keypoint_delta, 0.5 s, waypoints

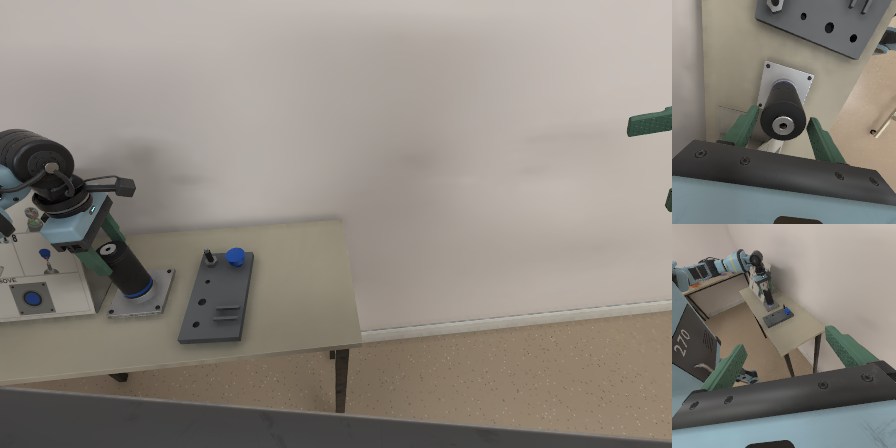R 308 168 250, -86 41 30, 31 -4 95, 110. L -422 458 367, 0 100 0, 15 0 -99, 68. Base. Head 4 46. Camera 602, 0 72 70, 100 0 0

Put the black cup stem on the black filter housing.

R500500500 L515471508500499499501500499 B500500500
